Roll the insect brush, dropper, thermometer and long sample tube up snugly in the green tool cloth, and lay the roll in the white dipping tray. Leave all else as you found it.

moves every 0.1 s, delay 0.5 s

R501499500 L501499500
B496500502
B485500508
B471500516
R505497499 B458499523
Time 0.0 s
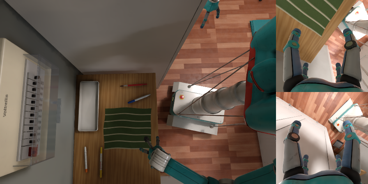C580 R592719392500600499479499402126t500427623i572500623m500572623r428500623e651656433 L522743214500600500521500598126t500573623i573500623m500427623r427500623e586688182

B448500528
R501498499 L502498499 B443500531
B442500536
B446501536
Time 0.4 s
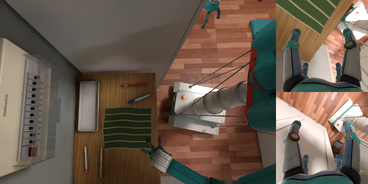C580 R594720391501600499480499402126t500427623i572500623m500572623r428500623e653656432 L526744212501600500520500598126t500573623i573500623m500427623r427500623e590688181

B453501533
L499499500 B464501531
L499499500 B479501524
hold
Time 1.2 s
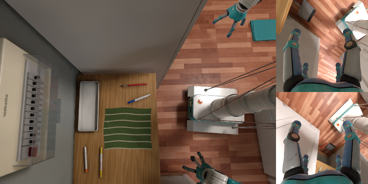C580 R623719379500600499492499400126t500427623i572500623m500572623r428500623e675656427 L578743192500600500508500600126t500573623i573500623m500427623r427500623e644688170

hold
hold
hold
hold
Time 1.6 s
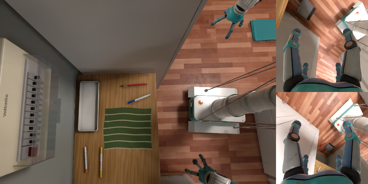C580 R620720377501600499494499400126t500427623i572500623m500572623r428500623e673656426 L580744190501600500506500600126t500573623i573500623m500427623r427500623e649688168

hold
R500499500
R497501499500501501500 L500499500
R493503496499502503500
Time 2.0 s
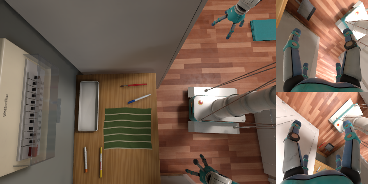C580 R621720377500600499494499400126t500427623i572500623m500572623r428500623e673656426 L580743190501600500506500600126t500573623i573500623m500427623r427500623e649688168

R488505493498503504500e498514494
R483508491498504506500e498521490
R478512489498506508500e497526487
R474514486497508509500e497529484
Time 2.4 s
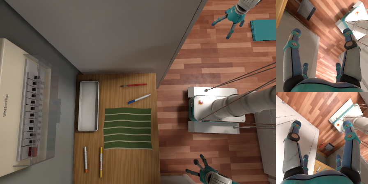C580 R621720377500600499494499400126t500427623i572500623m500572623r428500623e673656426 L580743190500600500506500600126t500573623i573500623m500427623r427500623e649688168

R471516483496510510500e496533480
R470517481496511511500e497535475
R469518478496512511500e497538470
R470518476496513510500e498537466
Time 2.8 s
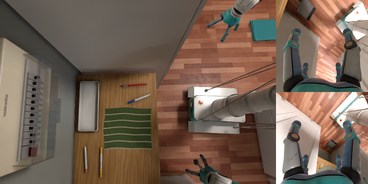C580 R614723374493600497489496401126t500427623i572500623m500572623r428500623e672662423 L580743190500600500506500600126t500573623i573500623m500427623r427500623e649688168

R471520474496514510500e499537461
R474520473496514509500e500535458
R478520471496514508500e501532455
R481519470496513507500e502528453
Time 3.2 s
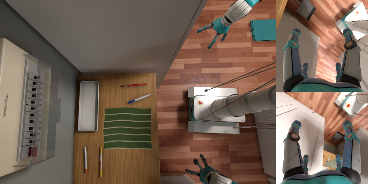C580 R601731366478597494475489404126t500427623i572500623m500572623r428500623e670676415 L580743190501600500506500600126t500573623i573500623m500427623r427500623e649688168

R484517469497513506500e502524451
R489517467497512505500e503521450
R492515467498511504500e503516453
R495513468498510503500e503512455
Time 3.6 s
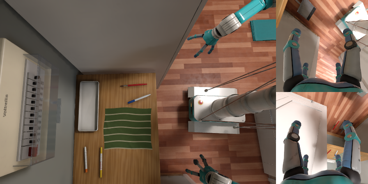C580 R588741355464593494458478412126t500427623i572500623m500572623r428500623e669692398 L580743190500600500506500600126t500573623i573500623m500427623r427500623e649688168

R497509469498508502500e503508458
R499507472499507501500e503505463
R500506475499506501500e502503468
R501504479499504501500e502501474
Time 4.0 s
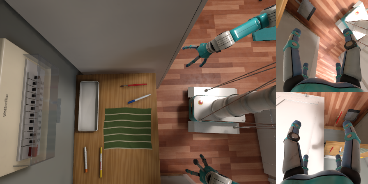C580 R581749342456590497445470422126t500427623i572500623m500572623r428500623e669702378 L580743190501600500506500600126t500573623i573500623m500427623r427500623e649688168

R501502483499503500500e502500480
R501500489500502500500e501500487
R500499494
hold
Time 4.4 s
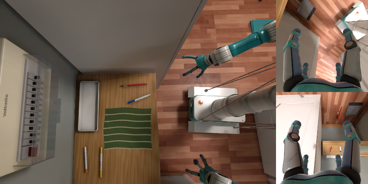C580 R579753329453588501437467430126t500427623i572500623m500572623r428500623e670706359 L580743190500600500506500600126t500573623i573500623m500427623r427500623e649688168

hold
R501498500
hold
hold
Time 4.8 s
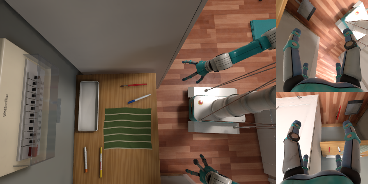C580 R579755323453588502434467433126t500427623i572500623m500572623r428500623e670706350 L580743190501600500506500600126t500573623i573500623m500427623r427500623e649688168

hold
R501497500
hold
hold
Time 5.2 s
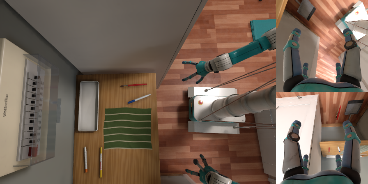C580 R579755322453588502434467433126t500427623i572500623m500572623r428500623e670706350 L580743190500600500506500600126t500573623i573500623m500427623r427500623e649688168

hold
L500499501
L499502504500502501500
L497507512500505503500e501508510
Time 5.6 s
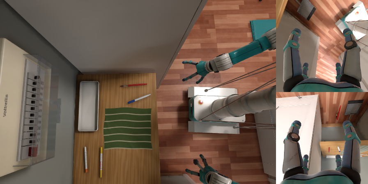C580 R579754322453588502434467433126t500427623i572500623m500572623r428500623e670706350 L580743190501600500506500600126t500573623i573500623m500427623r427500623e649688168

L495513521499508506500e503514518
L493518531499512508500e505519527
L491520541498516510500e506522534
L490519549497518512500e507523540
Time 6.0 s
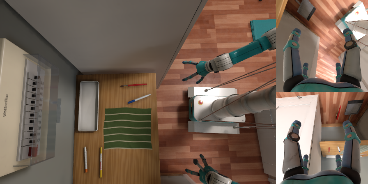C580 R579755322453588502434467433126t500427623i572500623m500572623r428500623e670706350 L580744190500600500506500600126t500573623i573500623m500427623r427500623e649688168

L491517555496519513500e509522545
L491512560496521514500e511519549
L492505561495521514500e511515549
L493500561494520514500e512512549
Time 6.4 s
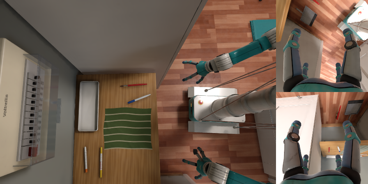C580 R579755322453588502434467433126t500427623i572500623m500572623r428500623e670706350 L577751201491600500521502598126t500573623i573500623m500427623r427500623e650693175

L494495556494518514500e512508545
L495491548495515512500e511504539
L496490539496511510500e508502531
L498491527497508507500e506501521
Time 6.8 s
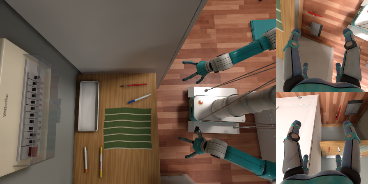C580 R579754322453588502434467433126t500427623i572500623m500572623r428500623e670706350 L573757225472596500547514587126t500573623i573500623m500427623r427500623e654702194

L499494515498505504500e503500512
hold
L500498501
hold
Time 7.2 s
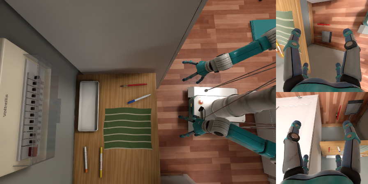C580 R579755322453588502434467433126t500427623i572500623m500572623r428500623e670706350 L570755248455589502563531571126t500573623i573500623m500427623r427500623e659706214

hold
hold
hold
L501497499
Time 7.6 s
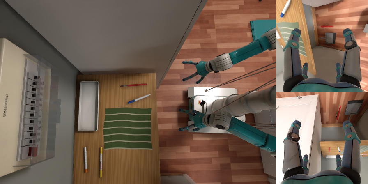C580 R579755322453588502434467433126t500427623i572500623m500572623r428500623e670706350 L569754254450587503565536567126t500573623i573500623m500427623r427500623e661706220

hold
L501497500
hold
hold
